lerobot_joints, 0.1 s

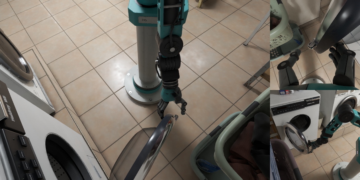R joints -12 60 105 -4 -24 81, 614 151 780, 61 20 -77, 34 -94 3, 74, tips 0 -44 121, 19 45 123, 0 44 123, -19 44 123. Camera 854 59 1405, -47 -11 -87, -13 99 -5
{"j1.pos": -12.5, "j2.pos": 60.1, "j3.pos": 105.0, "j4.pos": -3.9, "j5.pos": -24.5, "j6.pos": 81.4, "grip.pos": 69, "thumb_x.pos": 0.0, "thumb_y.pos": -44.4, "thumb_z.pos": 121.4, "index_x.pos": 19.3, "index_y.pos": 44.8, "index_z.pos": 123.0, "middle_x.pos": 0.0, "middle_y.pos": 44.0, "middle_z.pos": 123.3, "ring_x.pos": -19.3, "ring_y.pos": 43.6, "ring_z.pos": 123.3}

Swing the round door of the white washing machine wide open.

{"j1.pos": -16.2, "j2.pos": 62.7, "j3.pos": 97.9, "j4.pos": -3.1, "j5.pos": -22.1, "j6.pos": 83.5, "grip.pos": 70, "thumb_x.pos": 0.0, "thumb_y.pos": -44.8, "thumb_z.pos": 121.4, "index_x.pos": 19.3, "index_y.pos": 42.8, "index_z.pos": 123.0, "middle_x.pos": 0.0, "middle_y.pos": 43.7, "middle_z.pos": 123.3, "ring_x.pos": -19.3, "ring_y.pos": 43.2, "ring_z.pos": 123.3}
